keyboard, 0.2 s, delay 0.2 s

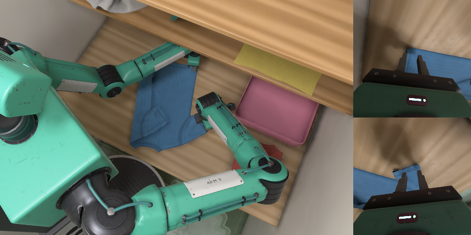R 85 1210 443, -1 100 3, 35 3 -94, 28. L 49 1217 723, 0 100 2, -15 2 -99, 28. Base. Camera 1265, -2 93 36, 100 2 0

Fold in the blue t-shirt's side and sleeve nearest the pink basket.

R> d2 f10 k1 q3 L> d4 f6 k1
